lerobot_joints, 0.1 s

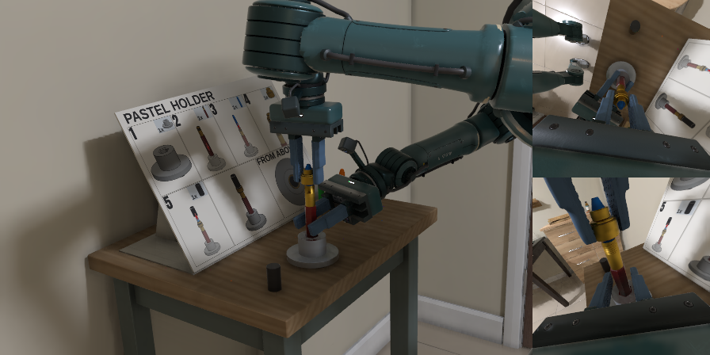R joints 36 39 -71 107 -147 11 14, 454 22 65, 48 84 -26, 87 -50 0, 32. L joints 100 16 -102 91 -81 81 159, 452 16 151, 0 0 -100, 100 -8 0, 25. Torso joints 383. Base. Camera 29 966 484, 44 -84 -31, -89 -45 -6
{"right_j1.pos": 36.3, "right_j2.pos": 39.2, "right_j3.pos": -70.5, "right_j4.pos": 107.4, "right_j5.pos": -146.9, "right_j6.pos": 10.7, "right_j7.pos": 14.4, "right_grip.pos": 29, "left_j1.pos": 99.5, "left_j2.pos": 16.0, "left_j3.pos": -101.8, "left_j4.pos": 91.4, "left_j5.pos": -80.9, "left_j6.pos": 80.7, "left_j7.pos": 159.5, "left_grip.pos": 23, "t1.pos": 382.8, "forward.pos": 0.0, "left.pos": 0.0, "turn_left.pos": 0.0}

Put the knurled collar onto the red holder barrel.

{"right_j1.pos": 36.2, "right_j2.pos": 39.2, "right_j3.pos": -70.5, "right_j4.pos": 107.4, "right_j5.pos": -146.9, "right_j6.pos": 10.7, "right_j7.pos": 14.4, "right_grip.pos": 29, "left_j1.pos": 99.3, "left_j2.pos": 15.9, "left_j3.pos": -102.0, "left_j4.pos": 91.4, "left_j5.pos": -81.1, "left_j6.pos": 80.5, "left_j7.pos": 159.4, "left_grip.pos": 21, "t1.pos": 382.8, "forward.pos": -0.2, "left.pos": 0.0, "turn_left.pos": 0.0}
